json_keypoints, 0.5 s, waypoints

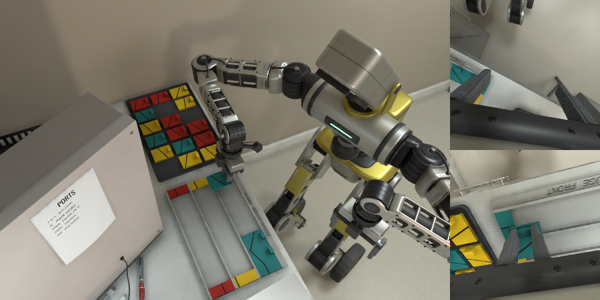R 349 -221 65, 9 -3 -100, 33 94 0, 21. L 309 209 197, 0 0 -100, 0 100 0, 110. Base. Camera 872 309 1176, -42 -44 -80, -72 69 1
{"right": {"points": [337.8, -216.9, 184.8, 341.9, -240.3, 65.5, 355.3, -201.8, 65.3]}, "left": {"points": [309.1, 208.6, 316.7, 309.4, 273.7, 196.7, 309.4, 143.7, 196.6]}, "base": [0.0, 0.0, 0.000]}

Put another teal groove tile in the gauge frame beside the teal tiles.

{"right": {"points": [361.4, -98.8, 184.3, 371.8, -113.0, 65.2, 378.5, -94.1, 65.2]}, "left": {"points": [309.1, 208.7, 316.8, 309.3, 273.6, 196.8, 309.3, 143.6, 196.8]}}
